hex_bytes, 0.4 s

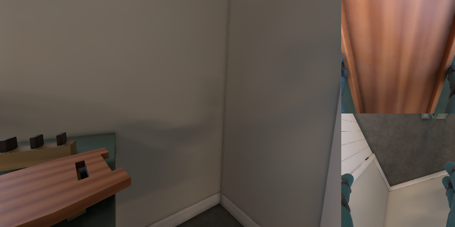R 391 -153 159, 0 100 0, -99 0 -15, 126, tips 0 -75 146, 12 74 147, -12 74 147. L -738 138 214, 0 100 1, -43 -1 90, 126, tips 0 77 144, 12 -77 144, -12 -78 144. Base. Head -9 6. Camera 161, 0 10 100, 100 0 0

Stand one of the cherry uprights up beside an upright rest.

8008008008008008000008008008008008008008008008007FE801780800800800092800800800800800800800800800800800800800800
